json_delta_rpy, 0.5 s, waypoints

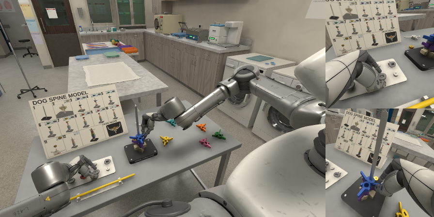R 639 93 863, -2 36 -93, 98 18 5, 0, tips 17 41 134, 18 58 135, 7 48 68, -11 46 60. L 581 354 785, 2 -50 -87, -100 -4 0, 15, tips 15 -29 135, 17 -74 136, 7 -47 80, -11 -44 71. Base. Camera 21 287 1394, 77 -37 -51, -43 -90 0

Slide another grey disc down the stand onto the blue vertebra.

{"right": {"position": {"x": 0.1, "y": -0.1, "z": 0.1}, "grip": 0.03, "thumb": {"thumb_x": -0.7, "thumb_y": -5.5, "thumb_z": -0.4}, "index": {"index_x": -0.7, "index_y": 6.2, "index_z": -0.3}, "middle": {"middle_x": 0.0, "middle_y": -0.5, "middle_z": 1.4}, "ring": {"ring_x": 0.0, "ring_y": -0.5, "ring_z": 1.5}}, "left": {"position": {"x": 0.1, "y": 0.0, "z": -0.1}, "grip": 0.00, "thumb": {"thumb_x": 0.4, "thumb_y": -7.7, "thumb_z": -0.7}, "index": {"index_x": -0.2, "index_y": 7.8, "index_z": -0.5}, "middle": {"middle_x": 0.0, "middle_y": 0.0, "middle_z": -2.5}, "ring": {"ring_x": 0.0, "ring_y": 0.0, "ring_z": -2.5}}, "base": {"forward": -0.2, "left": 0.0, "turn_left": 0.0}}
